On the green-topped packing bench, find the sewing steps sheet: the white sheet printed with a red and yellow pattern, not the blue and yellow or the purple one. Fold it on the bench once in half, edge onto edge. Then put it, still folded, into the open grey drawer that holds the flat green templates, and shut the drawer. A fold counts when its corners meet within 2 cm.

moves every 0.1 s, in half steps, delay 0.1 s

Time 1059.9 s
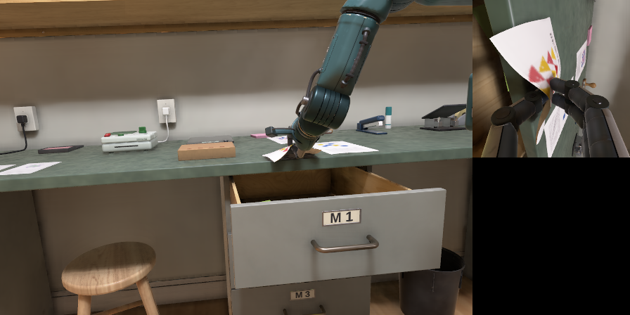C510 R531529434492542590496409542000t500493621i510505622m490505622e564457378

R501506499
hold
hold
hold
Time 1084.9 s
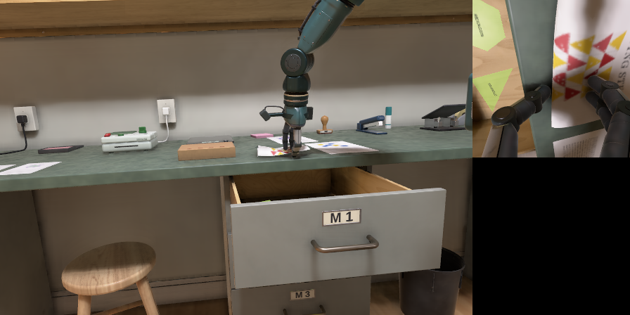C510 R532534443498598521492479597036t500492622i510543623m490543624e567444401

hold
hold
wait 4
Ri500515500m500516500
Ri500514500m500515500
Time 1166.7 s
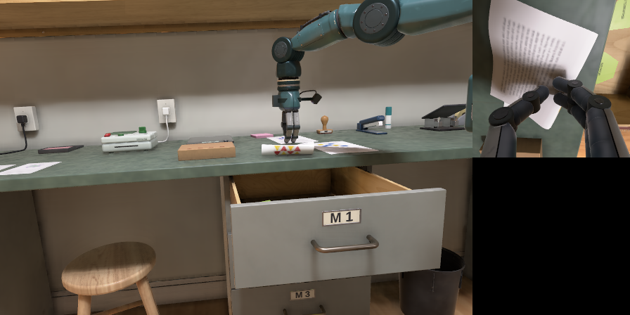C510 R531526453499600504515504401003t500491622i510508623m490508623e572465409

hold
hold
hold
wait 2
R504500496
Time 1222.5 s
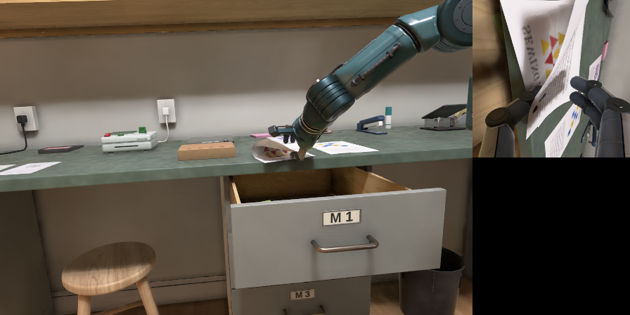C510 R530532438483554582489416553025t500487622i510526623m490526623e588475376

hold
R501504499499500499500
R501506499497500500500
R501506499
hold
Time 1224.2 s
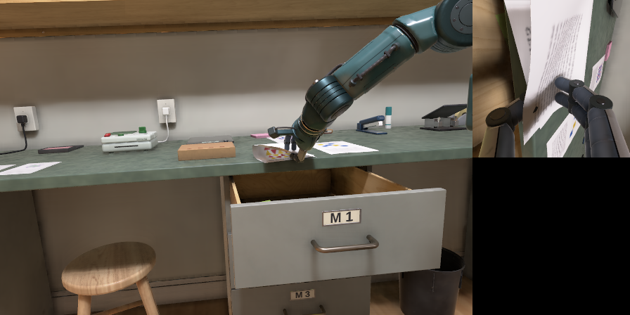C510 R530533437483556581488417555007t500488622i510509624m490508624e588475377

hold
R503500500494500500500
R501500501487500499500
R500500503483500497500
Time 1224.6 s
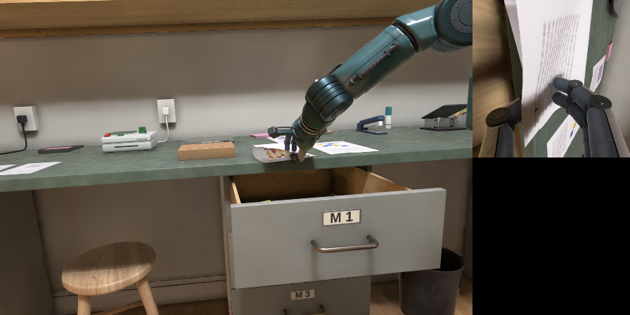C510 R530533438483559579488419557006t500487622i510508623m490507623e588473378

R500500503479500496500
R501500504477500494500
R500502503476500496500
R500502503476500496500
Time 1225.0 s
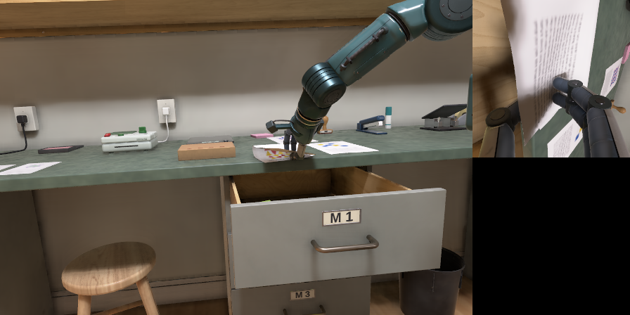C510 R530533438485569571485428568006t500487622i510508623m490507623e586468381

R501500504476500496500
R501500504475500494500
R500502503475500494500
R500502503477500494500
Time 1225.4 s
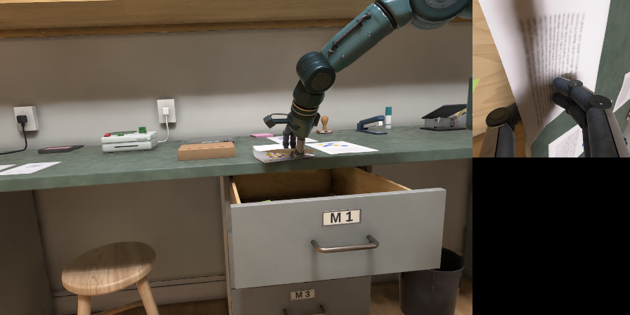C510 R530533439488582556483443580006t500488622i510508623m490507623e584462387

R501502504477500494500
R501502504476500496500
R501502504476500496500
R500502503482500496500
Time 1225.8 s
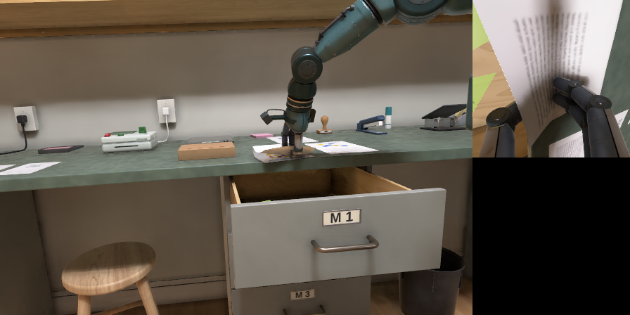C510 R530534440492591540481459589005t500488622i510508623m490507623e581458393

R501502501489500497500
R501502499494500500500
hold
hold
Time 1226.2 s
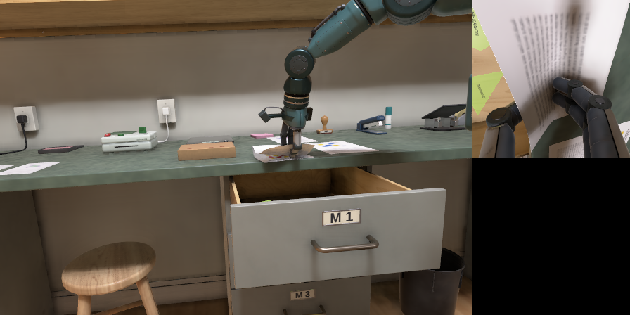C510 R529534440494595531480469593005t500488622i510508623m490507623e579458396

R503504500
hold
hold
R501506499
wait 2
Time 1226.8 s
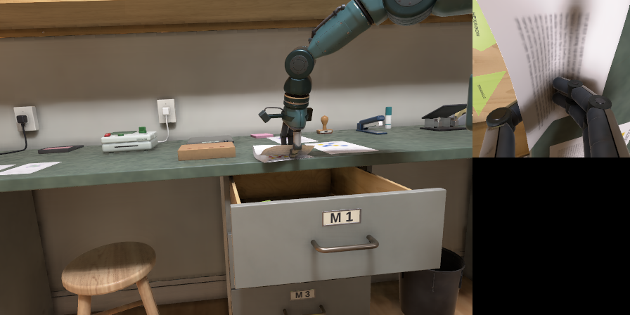C510 R529534440494595531480469593004t500489621i510508623m490507623e579458397

hold
R503504500
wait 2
R503504500496500499500
R501506501492498497500
R501506501486496497500
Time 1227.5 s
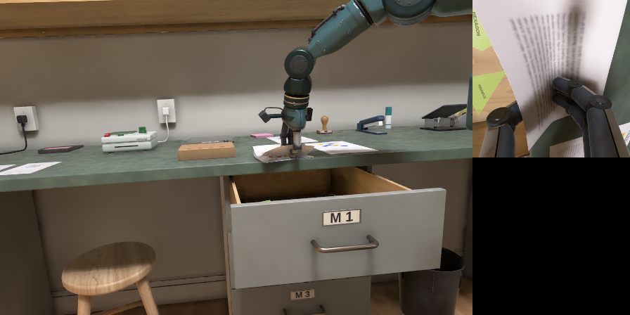C510 R529534440494596528480471594004t500490621i510508623m490507623e578458398

R501506501483496497500
R500506503482496496500
R500506503483496494500
R501506501487496496500
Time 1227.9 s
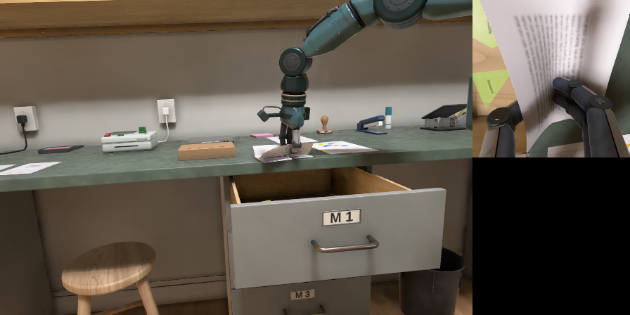C510 R529535441496599516476484596004t500490621i510508623m490507623e575460402

R503506500490498499500
hold
hold
hold
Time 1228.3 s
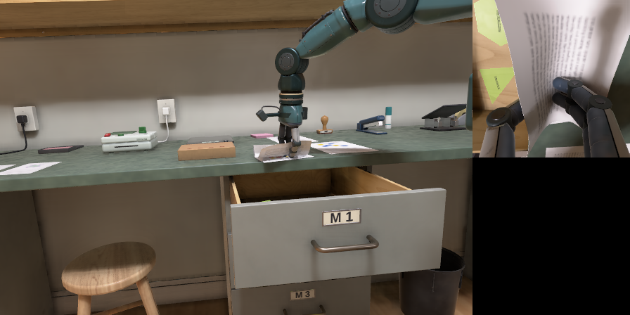C510 R529535441497599510475490596004t500489621i510508623m490507623e575461403

Ri500510500m500510500
Ri500512500m500511500
Rm500512500
Rm500508500
hold
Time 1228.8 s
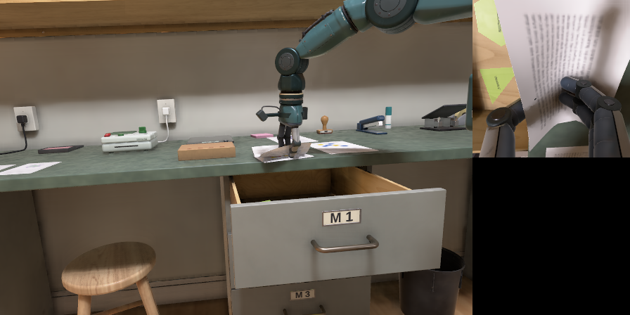C510 R529535441497599510475490596013t500490621i510518623m490516623e575461403

hold
hold
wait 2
Ri500516500m500516500
hold
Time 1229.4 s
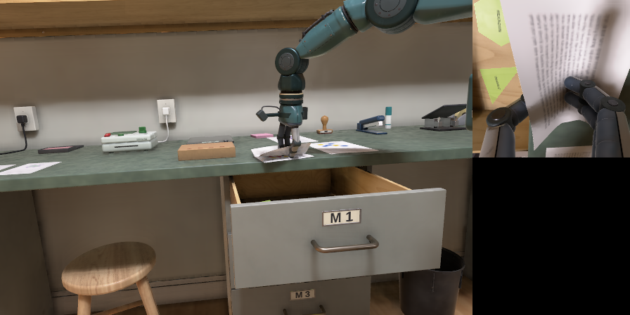C510 R529535441497600510475490596017t500490621i510521623m490521623e575461403

hold
hold
hold
hold
hold
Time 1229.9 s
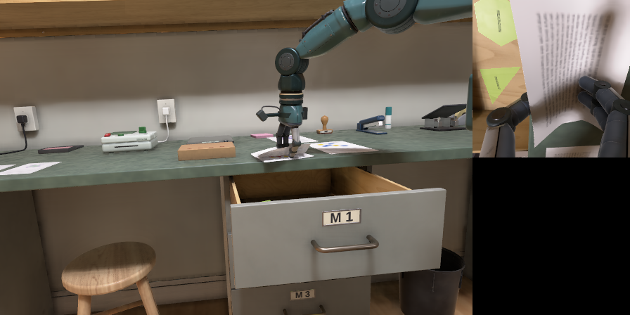C510 R529535441497600510475490596032t500490621i510536623m490536623e575461403

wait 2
R503506500497500508500
R506506500494500517500
R506506500494500520500t500496501
R506506500494500520500t500494502
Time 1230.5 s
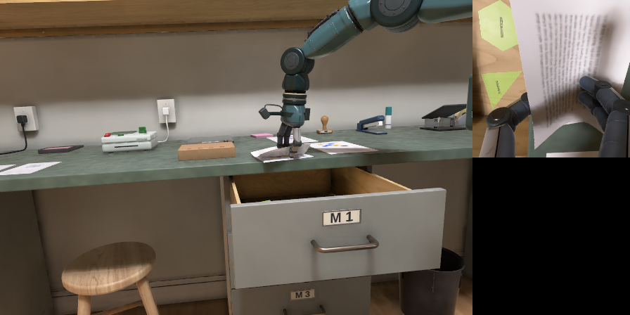C510 R529535441487599506476491597032t500490621i510536623m490536623e579460404

R506506500497500517500t500491503
R504506499497500511500t500489504
Rt500487504
Rt500486505
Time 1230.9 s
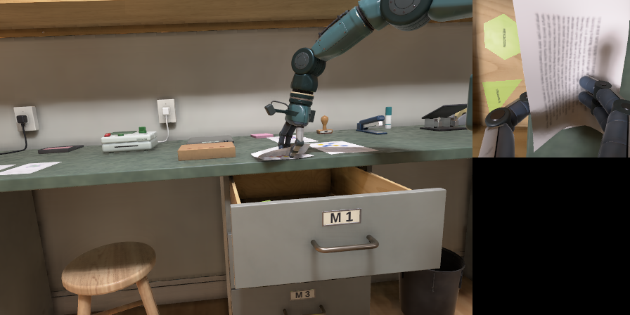C510 R530535442479598504476491597034t500488622i510536623m490536623e583459405

Rt500485504
Rt500486504
Rt500488503
Rt500490503i500492500
Rt500492502i500485501
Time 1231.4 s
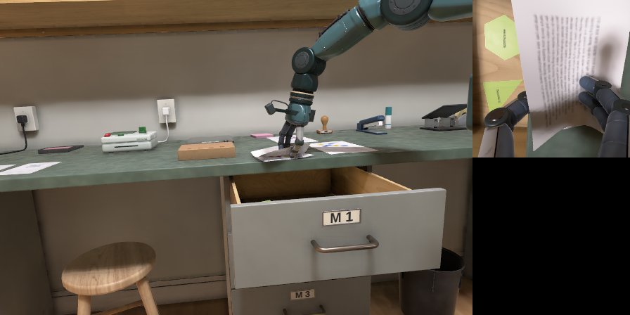C510 R529534442479598504476491597036t500486623i510536623m490536623e583459405

Rt500494501
Rt500495501i500486500
R503510497501500501500t500496501i500487499
Rt500496501
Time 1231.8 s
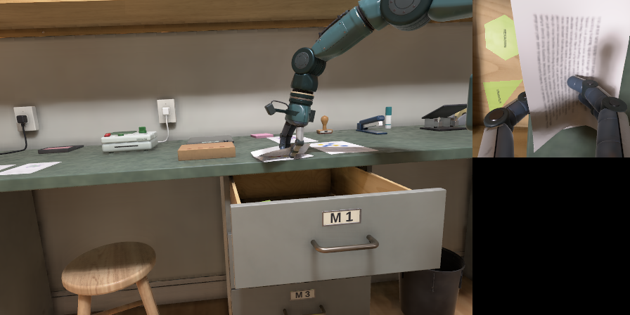C510 R529535441479598504476491597028t500487622i510522624m490536623e583459405

Rt500497502
hold
Rt500497503
Rt500497503
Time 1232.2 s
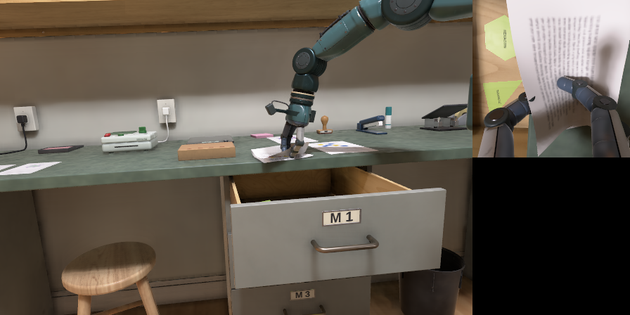C510 R530534441478597504476491597023t500487622i510512623m490536623e583459405

hold
R501510499t500496503
Rt500495502
R501510499500500497500
R499512499501500490500t500494500
R499510499506500483500t500493500
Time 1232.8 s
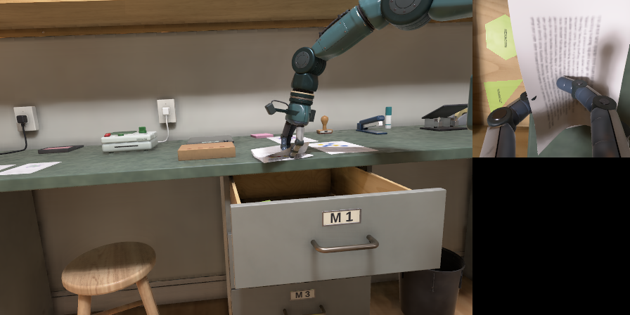C510 R530534441480598504476491597022t500488623i510512623m490536623e583459405

R499510499507500479500t500493499
R500508497506500477500t500493500
R501506496506500477500t500494502
R500504497509500477500t500495504
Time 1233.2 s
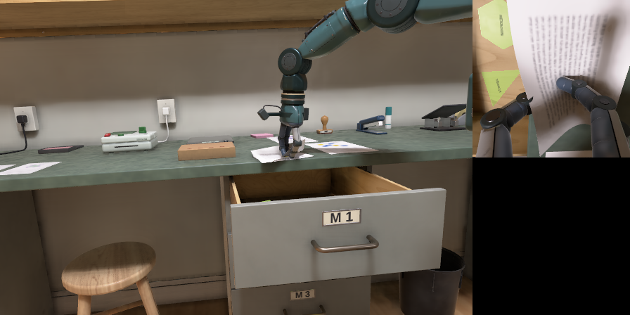C510 R529535441495600507475492596024t500485620i510512623m490536623e576460404

R500504497509500477500t500499503
R500506497507500479500t500500502
R500508497504500482500t500501501
R501508499504502487500t500501501
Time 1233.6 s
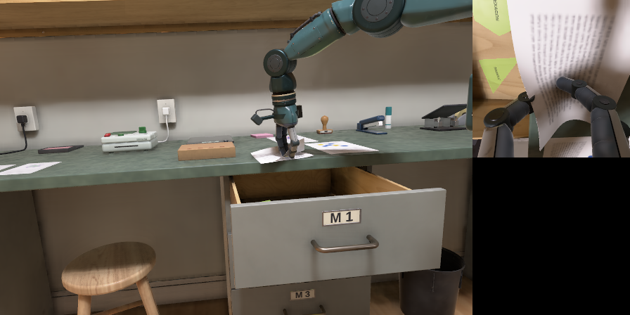C510 R529535441511599512473492596023t500487622i510512623m490536623e568462402

R503508500504502493500t500501502
Rt500500502
Rt500499502
Rt500497501
Rt500495501
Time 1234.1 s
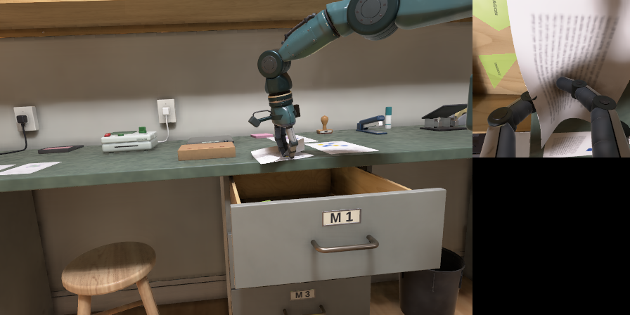C510 R529534441516598513473492596022t500488623i510512623m490536623e565464401

Rt500494500m500493500
Rt500493499m500485501
hold
Rt500494501m500486501
Rt500496502m500485499
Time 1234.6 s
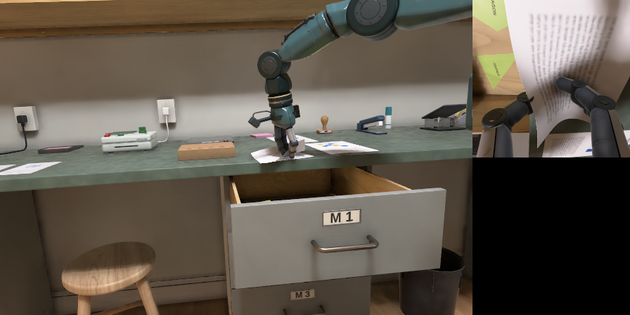C510 R529535441516598513473491596019t500485621i510511622m490525624e565464402

Rt500498504
Rt500500505m500493499
Rt500502505
hold
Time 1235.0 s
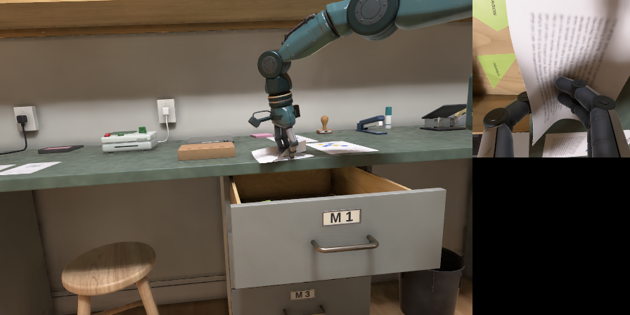C510 R529534441516598513473491596011t500487622i510511623m490512624e565464401

Rt500500501
Rt500498499
Rt500496496
Rt500491496
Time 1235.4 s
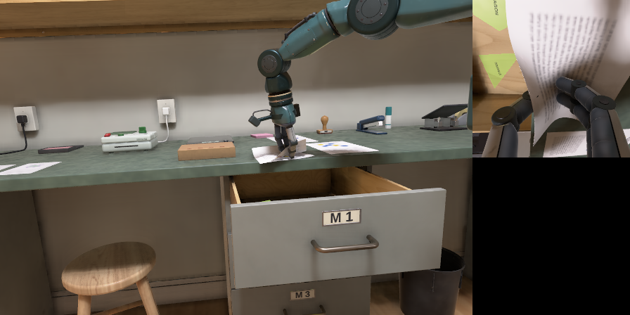C510 R529534440516598513473492596009t500489624i510512623m490512623e565464401

Rt500491496
Rt500493497i500502501
Rt500499500i500505503
Rt500504503i500507504
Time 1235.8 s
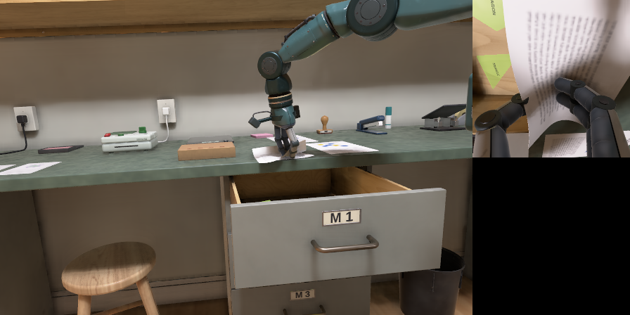C510 R529535441516598513473491596016t500481619i510510622m490511623e565464402

R504504499497500503500t500505503i500508504
R506506500491500508500t500505502i500510504
R506506503489500511500t500507502
R506506503487500513500t500508502i500503502e520504514
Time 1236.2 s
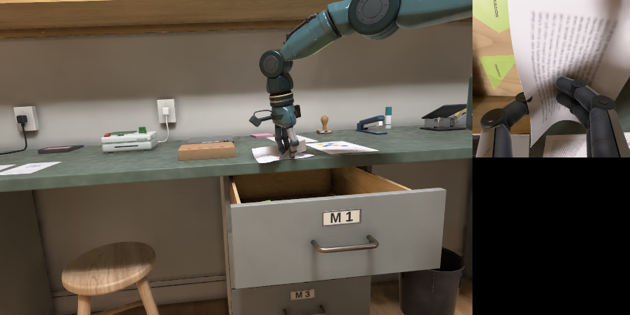C510 R529535441512599511473493596013t500485622i510512623m490511623e567463402

R504508501487502513500t500504501i500501500
R504508501490502510500t500501499i500499499
R503508500493500507500t500499499
Rt500499498
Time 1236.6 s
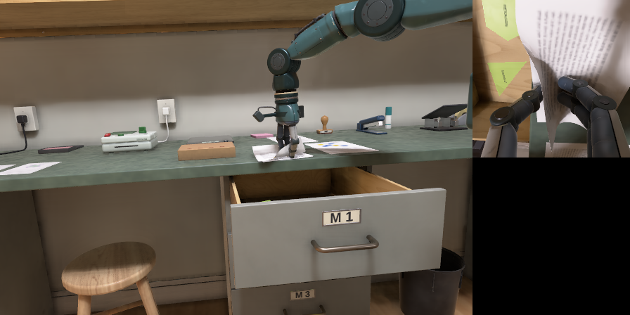C510 R529534441504600502474499597010t500488624i510513624m490512623e570464405

hold
Rt500500499
hold
hold
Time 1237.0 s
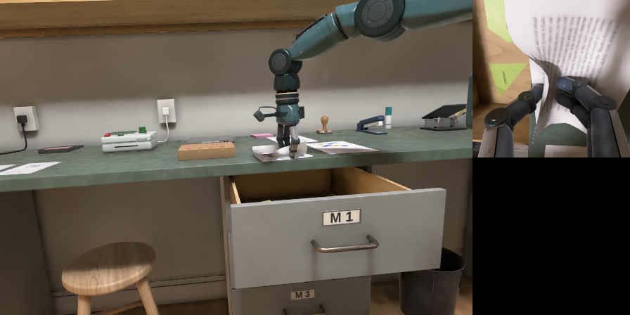C510 R529535442502600501474500597012t500486622i510513623m490511623e571464406

hold
hold
hold
R503506497501500501500
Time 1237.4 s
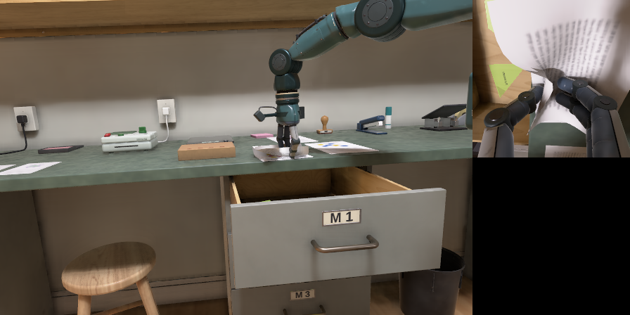C510 R529535442502600501474500597012t500486622i510513623m490511623e571464406

R503506497503500500500
hold
Ri500499500
hold
hold
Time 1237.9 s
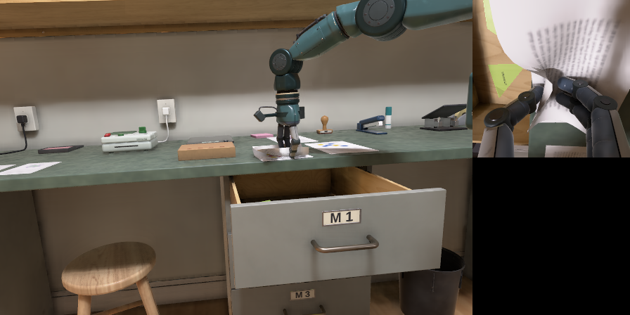C510 R529535441502600502474499597012t500486622i510513623m490511623e571463405

Ri500514500m500513500
hold
Ri500515500m500514500
Ri500511500m500513500
hold
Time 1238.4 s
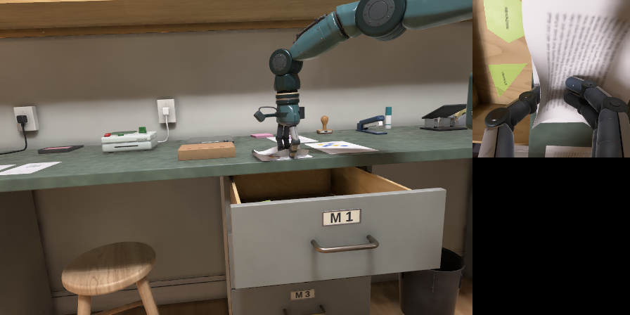C510 R529535441502600502474499597020t500488622i510523623m490521623e571464405

hold
Ri500504501
hold
hold
R503504497508500503500
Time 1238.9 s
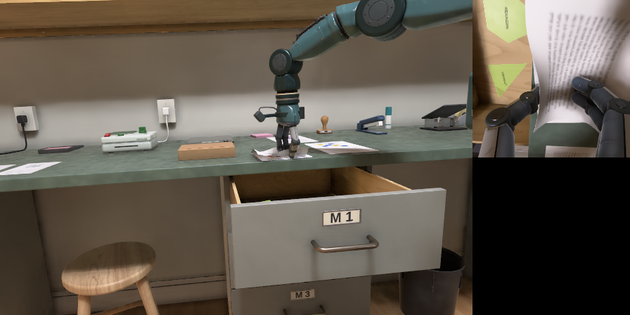C510 R529535441502600502474499597026t500488621i510528622m490529623e571464405

R504504496516500504500
R504504496516500504500
R503504497511500503500
R503504497506500503500
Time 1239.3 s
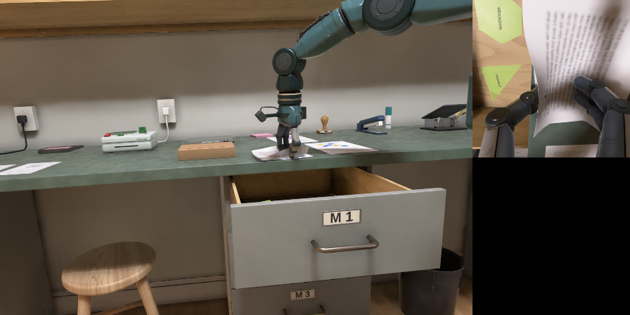C510 R529535441500599510474490596027t500489621i510530623m490530623e574461403

hold
hold
Ri500492500m500492500
Ri500486500m500487501
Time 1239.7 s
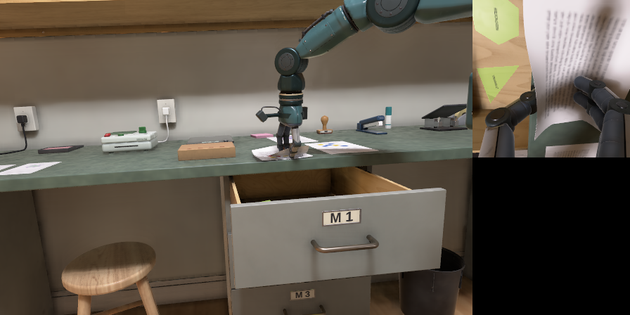C510 R529535441498599512474488596027t500489621i510530623m490531623e575460402

Ri500486500m500487501
Ri500488500m500487500
Rm500490499
hold
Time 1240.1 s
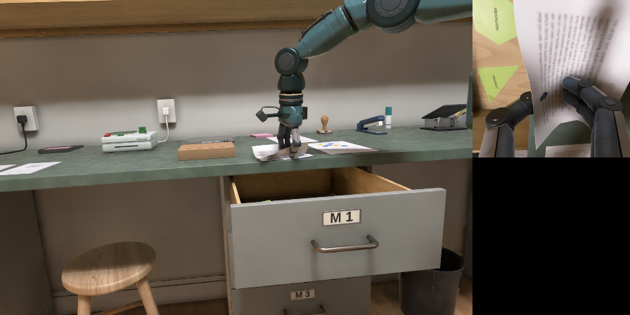C510 R529535441498599512474488596013t500489621i510516624m490516624e575460402

hold
hold
hold
R501508501492504497500
R503510503483506494500
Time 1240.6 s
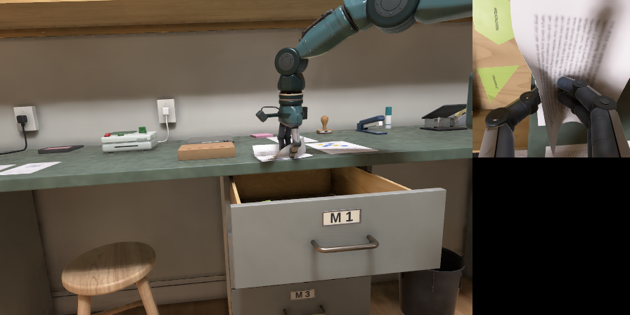C510 R529535441498599512474488596010t500489621i510513624m490513623e575460402

R501510501483506494500
R503510500487504496500
hold
hold
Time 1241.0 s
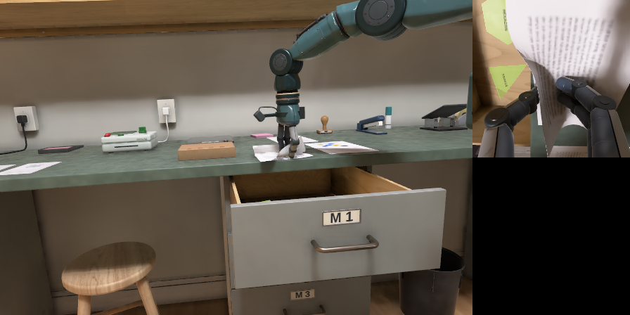C510 R529535442502600501478499597011t500487622i510512623m490512623e571464406

hold
Ri500514500m500514500
Ri500514501
Ri500515501m500515501
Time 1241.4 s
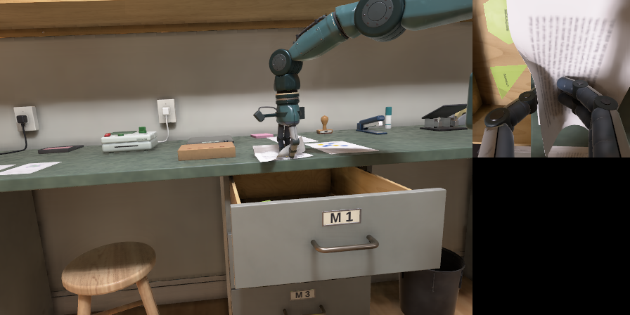C510 R529535441502600500478500597015t500488621i510517622m490518622e571464406

Ri500514501m500512501
hold
Rm500508501
hold
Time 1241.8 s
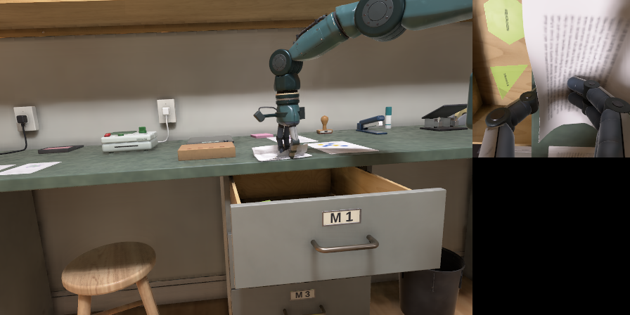C510 R529535441502600501478500597022t500488621i510524622m490525622e571464406

Rt500498501i500505501
Rt500496502
Rt500495502
Rt500494503
hold
Rt500493503
R503506497499500499500t500493502
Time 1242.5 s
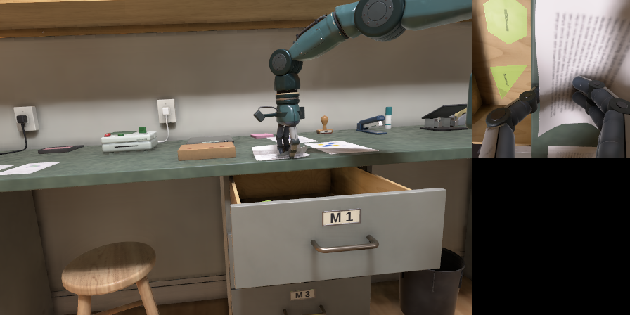C510 R529535442502600501478500597028t500487622i510529623m490530623e571464406

R503504497
R503500497t500493501
R504496496t500496500
R504490496t500500499
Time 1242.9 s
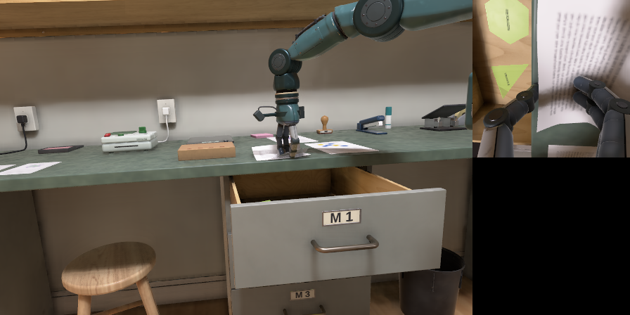C510 R529534441503600500478501597034t500482624i510530623m490530623e571464406

R504486493t500504499
R503484489t500504499
R503484489t500504499
R503484492
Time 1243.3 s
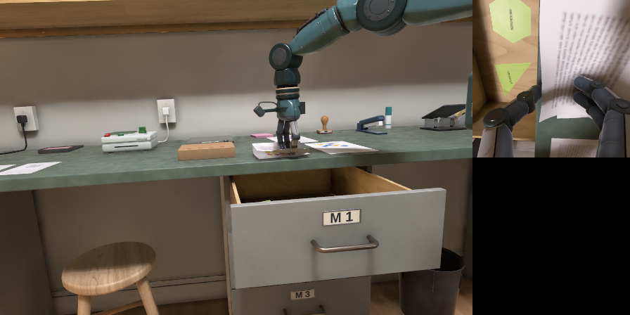C510 R529531440503600500478501597031t500485622i510530623m490530623e572461405

R501486496
R503490497
R503492497
hold
